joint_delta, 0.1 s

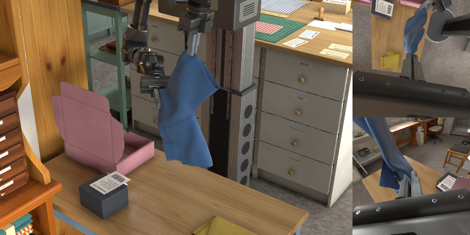R joints 8 10 -54 112 1 -36 6, 435 103 289, 62 73 -29, 78 -62 11, 3. L joints 128 41 -115 124 -66 25 83, 443 240 515, 0 -16 -99, -100 0 0, 3. Torso joints 931. Base. Camera 1638 1184 1109, -67 -57 -47, -64 77 0

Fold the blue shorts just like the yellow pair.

R551533509513382484624497 L495527497499505500478497
